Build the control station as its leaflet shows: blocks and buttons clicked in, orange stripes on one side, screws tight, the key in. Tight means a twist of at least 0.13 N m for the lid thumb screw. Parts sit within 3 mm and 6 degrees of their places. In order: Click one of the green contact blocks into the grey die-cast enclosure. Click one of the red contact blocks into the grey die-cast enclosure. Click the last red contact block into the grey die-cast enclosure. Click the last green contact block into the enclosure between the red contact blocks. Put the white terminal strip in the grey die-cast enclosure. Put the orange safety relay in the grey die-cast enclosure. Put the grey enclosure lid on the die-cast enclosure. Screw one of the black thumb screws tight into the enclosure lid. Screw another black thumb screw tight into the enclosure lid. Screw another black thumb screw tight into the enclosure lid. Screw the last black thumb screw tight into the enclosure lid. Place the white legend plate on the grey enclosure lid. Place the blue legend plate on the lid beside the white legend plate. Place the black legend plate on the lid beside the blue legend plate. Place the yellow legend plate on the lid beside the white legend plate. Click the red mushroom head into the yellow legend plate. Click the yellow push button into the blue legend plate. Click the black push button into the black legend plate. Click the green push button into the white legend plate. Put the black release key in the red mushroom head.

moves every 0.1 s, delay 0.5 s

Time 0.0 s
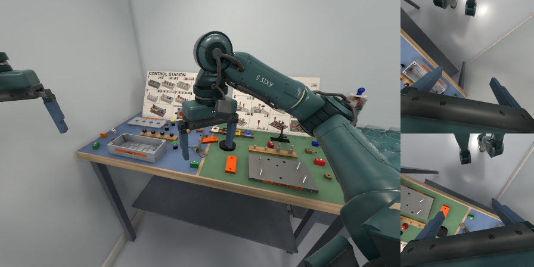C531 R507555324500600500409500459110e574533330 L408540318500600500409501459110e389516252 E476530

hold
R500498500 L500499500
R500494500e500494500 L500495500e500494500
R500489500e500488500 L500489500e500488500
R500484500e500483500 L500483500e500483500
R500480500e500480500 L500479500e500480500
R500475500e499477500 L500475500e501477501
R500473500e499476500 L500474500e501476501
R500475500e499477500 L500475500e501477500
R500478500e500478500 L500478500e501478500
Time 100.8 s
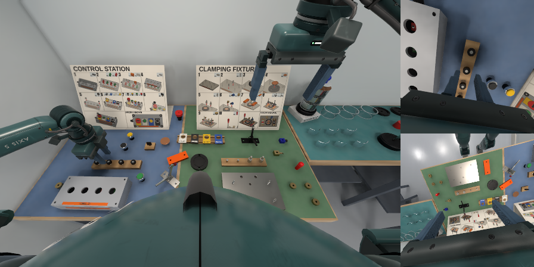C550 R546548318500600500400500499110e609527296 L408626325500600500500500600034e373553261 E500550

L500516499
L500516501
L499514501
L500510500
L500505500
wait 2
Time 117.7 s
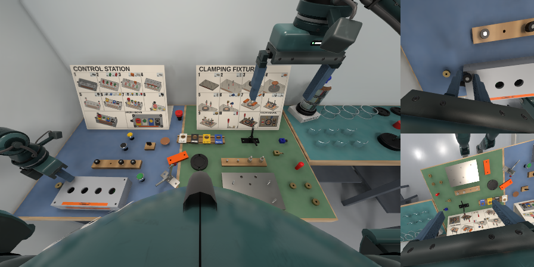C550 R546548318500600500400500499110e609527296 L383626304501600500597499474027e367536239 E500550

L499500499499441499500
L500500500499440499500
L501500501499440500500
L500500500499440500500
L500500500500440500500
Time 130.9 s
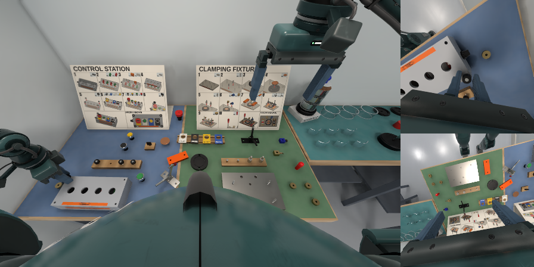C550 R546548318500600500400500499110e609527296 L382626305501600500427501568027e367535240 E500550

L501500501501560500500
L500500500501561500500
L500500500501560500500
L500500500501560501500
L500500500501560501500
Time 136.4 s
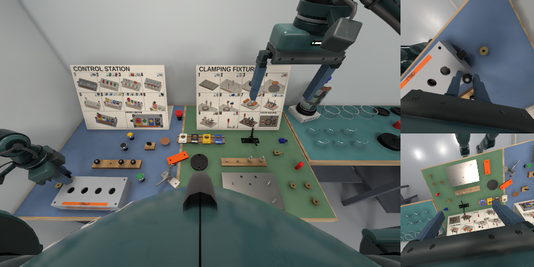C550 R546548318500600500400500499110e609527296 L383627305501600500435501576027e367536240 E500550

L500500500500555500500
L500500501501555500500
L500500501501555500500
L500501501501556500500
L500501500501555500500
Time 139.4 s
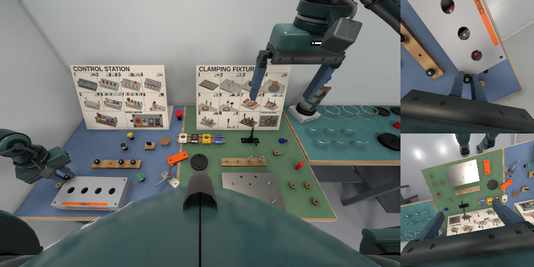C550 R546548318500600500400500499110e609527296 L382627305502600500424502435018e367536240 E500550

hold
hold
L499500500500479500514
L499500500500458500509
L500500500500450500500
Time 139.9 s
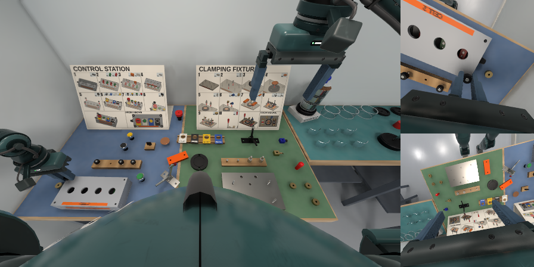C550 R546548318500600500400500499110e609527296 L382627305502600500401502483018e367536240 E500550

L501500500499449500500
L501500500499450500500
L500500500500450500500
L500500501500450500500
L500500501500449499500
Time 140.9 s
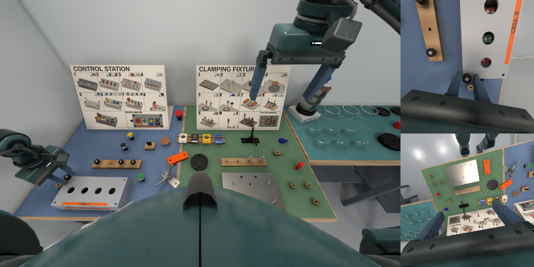C550 R546548318500600500400500499110e609527296 L382627304501600501483501401027e367536240 E500550

hold
hold
hold
L500500501500514500473
L500500501500528500500
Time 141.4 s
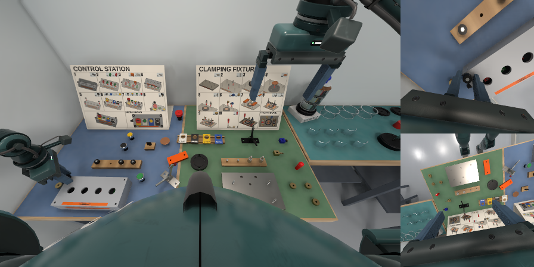C550 R546548318500600500400500499110e609527296 L382627304501600501563500423027e367536240 E500550

L500500500500533500500
L499500501501534500500
L499500500501534500500
L500500500500500500500
hold
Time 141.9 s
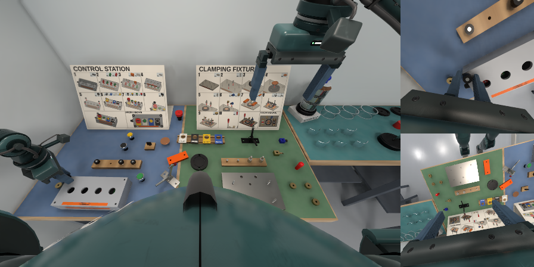C550 R546548318500600500400500499110e609527296 L382627304501600501570500429023e367536240 E500550

hold
hold
hold
L500500500500500500500
L500500500500502500500
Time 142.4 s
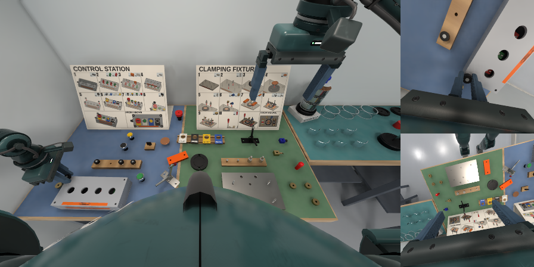C550 R546548318500600500400500499110e609527296 L382627304501600500533500406018e367536240 E500550

L499500500500505500500
L500500500500508500500
L500500500500508500500
L500500500500505500500
hold
hold
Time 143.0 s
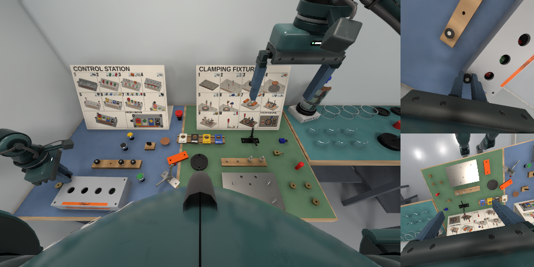C550 R546548318500600500400500499110e609527296 L382627304501600500539500408018e367536240 E500550

L500500500500501500516
hold
hold
hold
L500496501
L501488501
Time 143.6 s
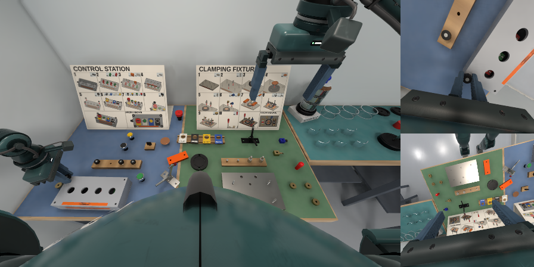C550 R546548318500600500400500499110e609527296 L382627304501600500531500405018e367536240 E500550

L504481503500497500500
L510479506500490500500
L519482511500481500500
L531489517500472500500
L538497521500465500500
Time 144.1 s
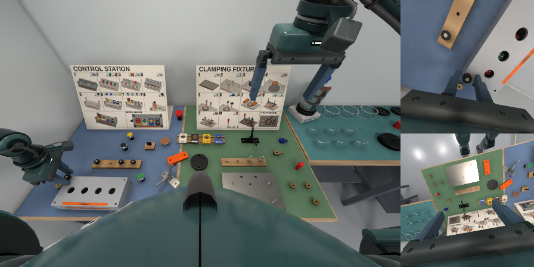C550 R546548318500600500400500499110e609527296 L382626304501600500530500405034e367536240 E500550

L540501522500461500500
L539502522500460501500
L539503520499461501500
L537505519500465500500
L532507517500470500500
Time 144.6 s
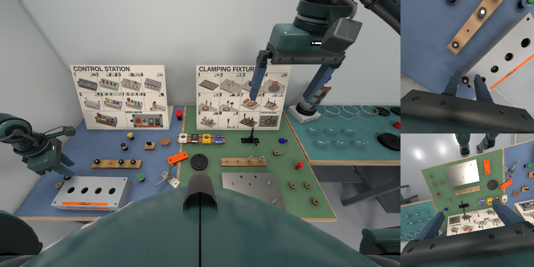C550 R546548318500600500400500499110e609527296 L388618308501600501549500413034e368540241 E500550

L525510513500476500500
L517514510500482500500
L509516505500489500500
L504515501500495500500
L501511500
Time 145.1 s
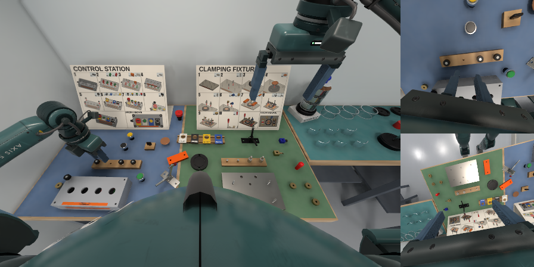C550 R546548318500600500400500499110e609527296 L412618321500600501596500471034e376566255 E500550

hold
hold
hold
hold
hold
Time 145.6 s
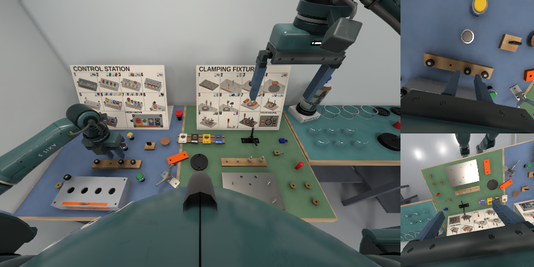C550 R546548318500600500400500499110e609527296 L420625325499600500600501500034e383575260 E500550

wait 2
L500505498
L501510497
L501514498
L501515500
L500513501
L499509500
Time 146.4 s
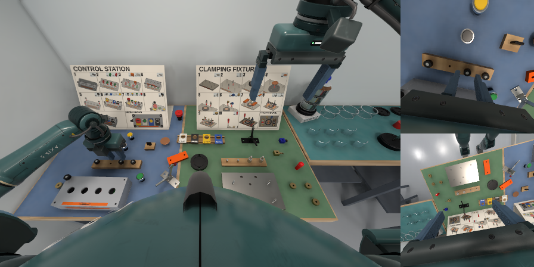C550 R546548318500600500400500499110e609527296 L420627325499600500600501500034e383575260 E500550

L499505500
hold
hold
hold
L500500500500499500466
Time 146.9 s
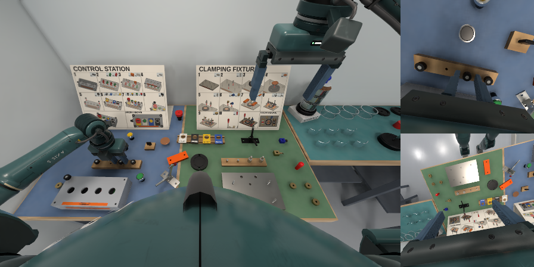C550 R546548318500600500400500499110e609527296 L420634324499600500600501500034e384577259 E500550

hold
hold
hold
hold
hold
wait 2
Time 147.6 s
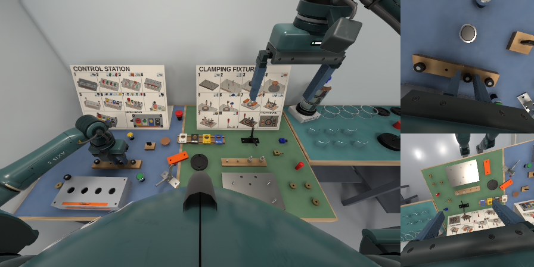C550 R546548318500600500400500499110e609527296 L420635325499600500600501501025e384577259 E500550

L501491500
L501482499500498500500
L501474498500485500500
L502470496500471500500
L504473492500462500500
L506479488499459500500
L509485485499458500500
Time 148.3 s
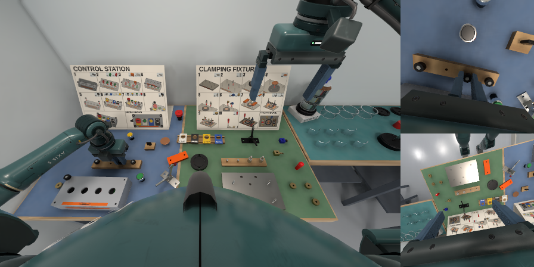C550 R546548318500600500400500499110e609527296 L420633324499600500600501501018e384577259 E500550

L512489484500457500500e498499496
L513493482500457500500e493491496
L513495480500457499500e494493494
L513497478500457499500e496497493
L513500477499458500500e496497493
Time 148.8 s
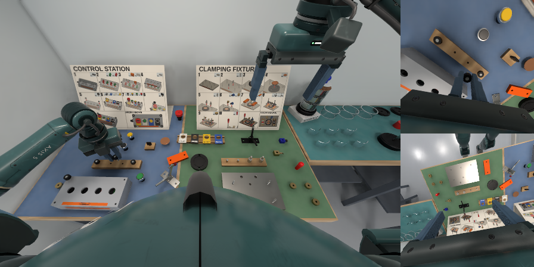C550 R546548318500600500400500499110e609527296 L422620321499600500586501551018e382575258 E500550

L512504479499462500500e498500492
L510509482500468500500
L506512488500480499500
L502512496500491500500
L500508500499497500500
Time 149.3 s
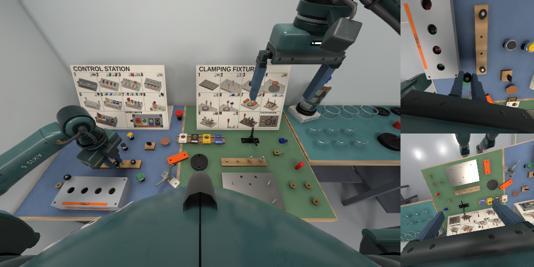C550 R546548318500600500400500499110e609527296 L429616311500600500523500597018e380573255 E500550

hold
L500500500500500500500
hold
hold
hold
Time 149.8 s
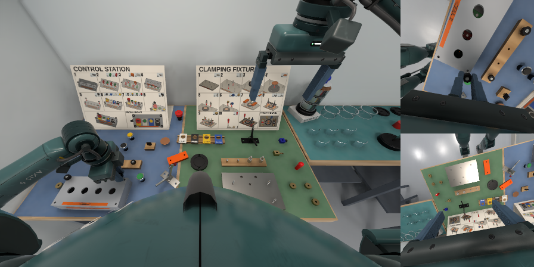C550 R546549318500600500400500499110e609527296 L433620304500600500476500597018e380575251 E500550

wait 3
L500502501
L500504501
L501505501
L501505500
L500505500
L500506500
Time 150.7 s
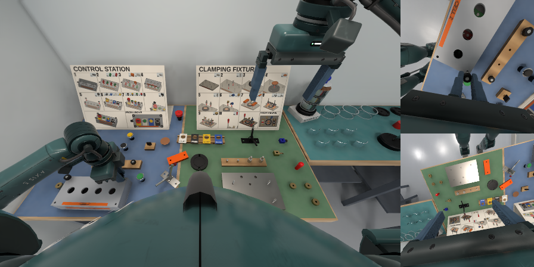C550 R546549318500600500400500499110e609527296 L433621304500600499475501597018e380576251 E500550

L500505500
L500505500
hold
hold
L501500500
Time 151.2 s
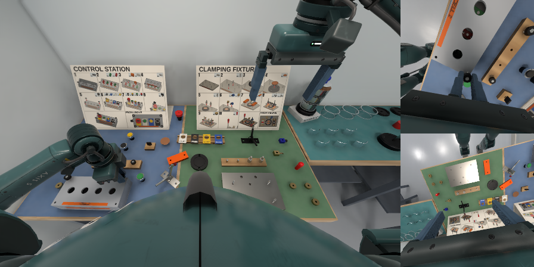C550 R546549318500600500400500499110e609527296 L433623304500600499475501597018e381576251 E500550

hold
hold
L500500500501525500500
L500500500501549499500
L500500501500558500500
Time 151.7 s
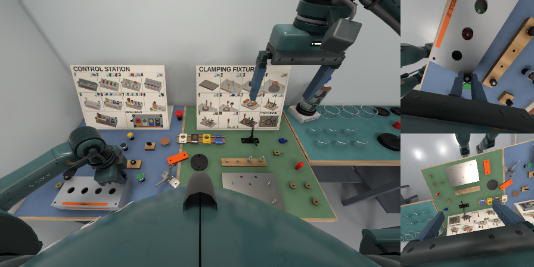C550 R546549318500600500400500499110e609527296 L433625304500600499475501597018e381577250 E500550

L500500501500560500500
L500500501501560499500
L500501500501559500500
L500501501500559500500
L500501501500559500500
L500501501501559500500
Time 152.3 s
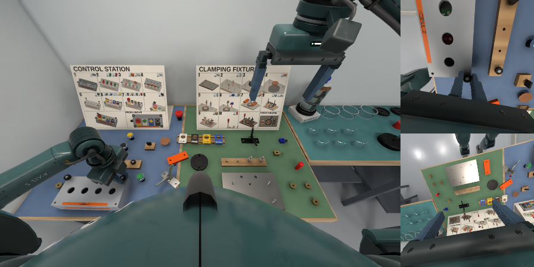C550 R546549318500600500400500499110e609527296 L433625304500600499532501595018e379573252 E500550

L501501501500559500500
L501500501500560500500
L501500501500560499500
L501500501500559499500
L501500501501560499500
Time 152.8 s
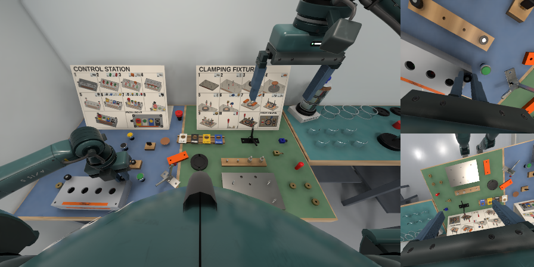C550 R546549318500600500400500499110e609527296 L433626304499600500599501513018e377568254 E500550

L502500501500560499500
L502500501500560500500
L501500501501559500500
L501500501500560499500
L501500501500560499500
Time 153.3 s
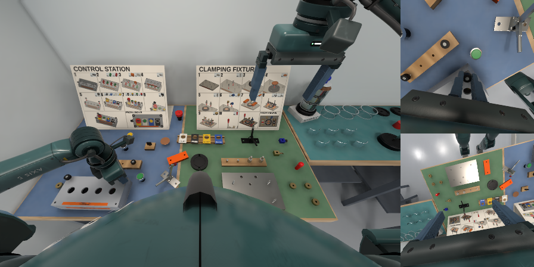C550 R546549318500600500400500499110e609527296 L433626304499600500556500417018e376564256 E500550

L501501501501560500500
L501501501501560500500
L501501501500559499500
L501501500500559500500
L501501500500555500500
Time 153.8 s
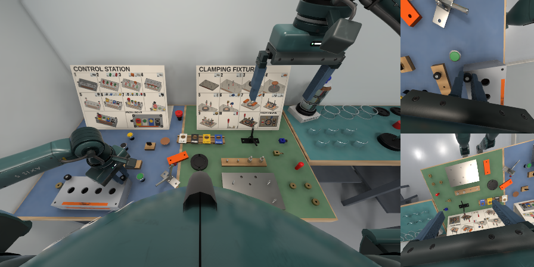C550 R546549318500600500400500499110e609527296 L433626304500600500450500413018e375561257 E500550

L501501500500535500500
L501501500500513500500
hold
hold
L500500500500500500500
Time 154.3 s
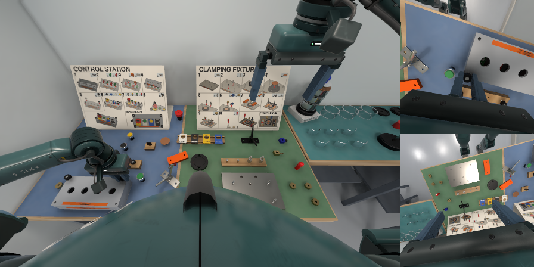C550 R546549318500600500400500499110e609527296 L433626304500600500400500506018e374559258 E500550

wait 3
L501501500500475500515
L501501500500451500509
L501502500500442499500
L500501500500442500500
L500500500500441500500
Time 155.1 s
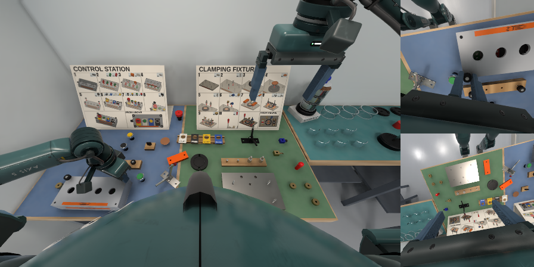C550 R546549318500600500400500499110e609527296 L433626304500600500407500537018e374558258 E500550

L500500500500442500500
L500500500500442500500
L500500501500442500500
L500500501500441500500
L499500500500441500500
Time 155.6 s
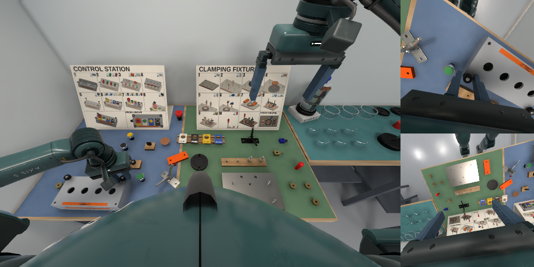C550 R546549318500600500400500499110e609527296 L433626304501600500408501460027e375560258 E500550

L499500499500441500500
L500500499500442500500
L501500500500442500500
L501500500500442500500
L500500500500442500500
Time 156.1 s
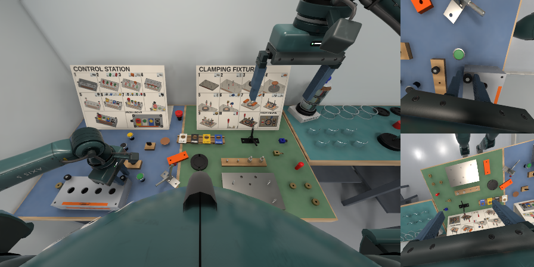C550 R546549318500600500400500499110e609527296 L433626304500600501493501400027e375563256 E500550

L500500500500442500500
L500500500500442500500
L499500500500442500500
L500500500500441500500
L500500501500442500500e504508498
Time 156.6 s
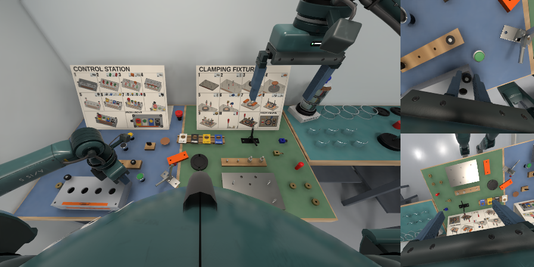C550 R546549318500600500400500499110e609527296 L433626303500600500585500448027e376567255 E500550

L500500501500442500500
L500501500499442500500
L500500499499442500500
L500500500500445500500
L500500500500466500500
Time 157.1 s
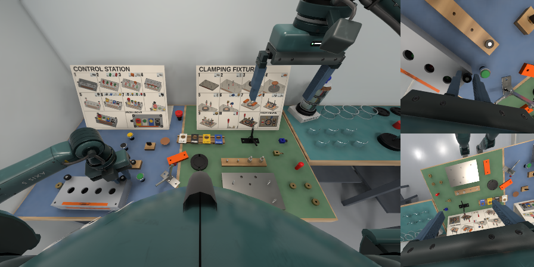C550 R546549318500600500400500499110e609527296 L433626303500600500586500551027e378571252 E500550

hold
hold
hold
L501500500500524500473
L500500500500548500500
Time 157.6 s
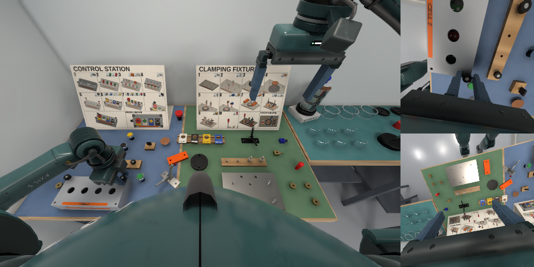C550 R546548318500600500400500499110e609527296 L433626304501600500496500600027e381576250 E500550

L500500500500558500500
L499500501501558500500
L499500501501558500500
L500500501501558500500
L500500501501559500500
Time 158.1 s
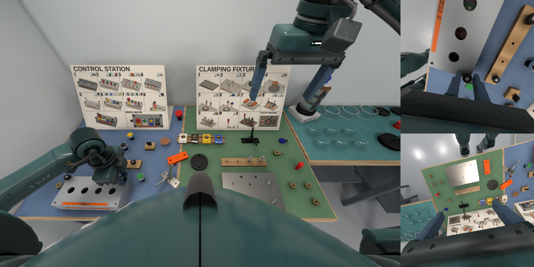C550 R546548318500600500400500499110e609527296 L434626304501600499499501600024e381576250 E500550

L500500501501558500500
L501499501501558500500
L501499502500559500500
L501499502500559499500
L501500501501558499500
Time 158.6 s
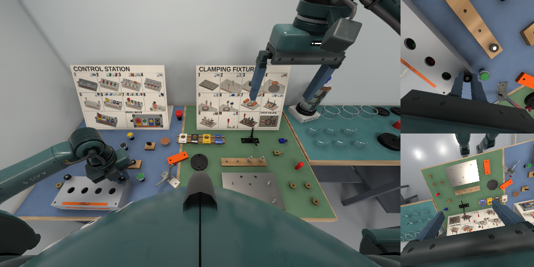C550 R546548318500600500400500499110e609527296 L433626303500600499588501548018e378570253 E500550

L501500501501558499500
L502500501500558499500
L502500501500559499500
L502500501500559499500
L502500500500559499500
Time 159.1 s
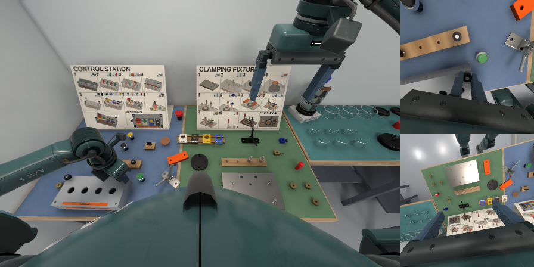C550 R546548318500600500400500499110e609527296 L433626303499600500583500444018e376566255 E500550

L502500500500558499500
L502500500500558499500
L502500500500558500500
L502500499500559500500
L502500499500558500500
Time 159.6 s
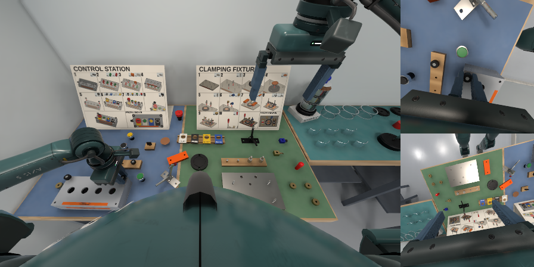C550 R546548318500600500400500499110e609527296 L433626304500600500500500400018e375563257 E500550

L502500499500558500500
L502500498499554500500
L502500498499534500500
L501500498500513500500
hold
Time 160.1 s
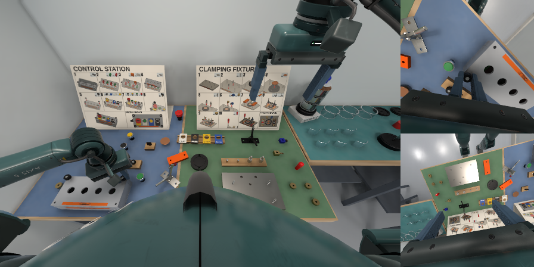C550 R546548318500600500400500499110e609527296 L433626304500600501407501463018e375560258 E500550

hold
L501500498499476500515
L501500498499452500509
L500500498500442500500
L499500500500441500500
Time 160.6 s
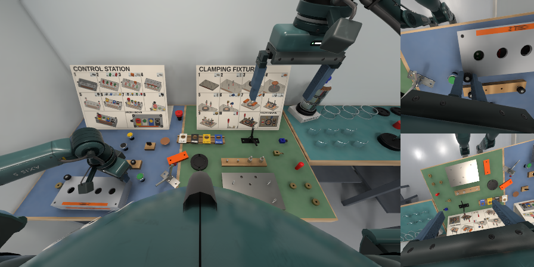C550 R546548318500600500400500499110e609527296 L433626304501600500407500536018e374559258 E500550

L500500500500441500500
L501500501500442500500
L500500500500442500500
L499501500500443500500
L500501499500442500500
